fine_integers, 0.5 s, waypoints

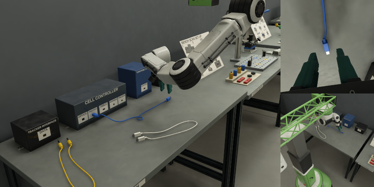R 719 18 77, 13 -33 -93, 99 8 11, 36. Base. Camera -104 1139 629, 62 -69 -38, -75 -65 -5
71864,1755,7690,19223,20385,-2182,3626,0,0,0

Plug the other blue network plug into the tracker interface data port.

71102,-620,2772,18441,18671,708,1890,12,6,-1
